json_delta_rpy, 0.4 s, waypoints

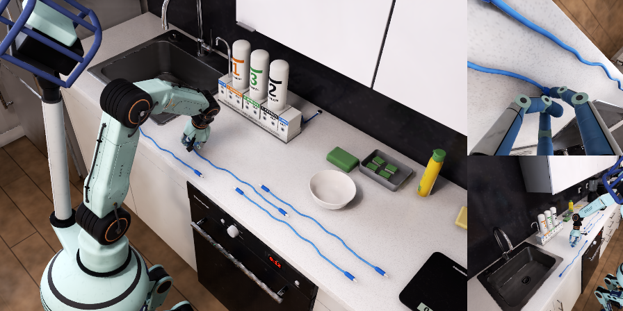R 377 186 927, -5 34 -94, -16 92 35, 16, tips 0 20 117, 7 13 147, -12 6 151. Base. Camera -201 -886 2080, 41 58 -71, 81 -58 0

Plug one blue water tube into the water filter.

{"arm": {"position": {"x": -0.8, "y": 0.7, "z": 5.1}, "rotation": {"roll": -0.4, "pitch": 0.5, "yaw": 0.1}, "grip": 0.04, "thumb": {"thumb_x": 0.0, "thumb_y": -0.1, "thumb_z": -0.3}, "index": {"index_x": -4.8, "index_y": -19.9, "index_z": -3.2}, "middle": {"middle_x": 6.2, "middle_y": -5.7, "middle_z": -2.8}}, "base": {"forward": 0.1, "left": 0.0, "turn_left": 0.0}}
